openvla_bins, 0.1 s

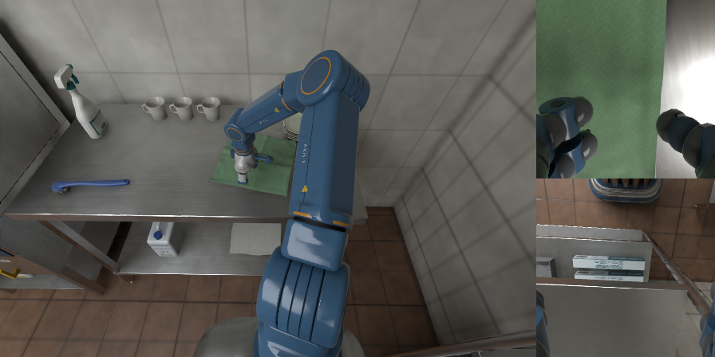R 399 384 377, 0 62 79, 2 -79 62, 115, tips 0 -72 116, 15 70 117, -15 70 117. L -71 -26 874, 2 54 84, -22 82 -52, 44, tips 0 34 116, 15 -32 118, -15 -33 117. Camera 1634, 0 -62 -79

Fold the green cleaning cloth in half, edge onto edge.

128 128 128 128 128 128 255 128 128 128 128 128 128 128 128 128 128 132 128 127 128 128 98 128 128 128 128 128 128 128 128 128
